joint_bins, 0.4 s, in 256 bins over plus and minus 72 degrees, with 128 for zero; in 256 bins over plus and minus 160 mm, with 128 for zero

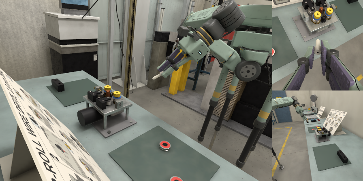R joints 58 116 -73 108 -99 102 70, 761 -84 212, 45 -44 -78, -43 -87 25, 13. Torso joints 618. Base. Camera 1205 274 390, -60 -68 -43, -78 63 9

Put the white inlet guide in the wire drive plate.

103 134 104 108 116 140 142 0 128 128 128 128
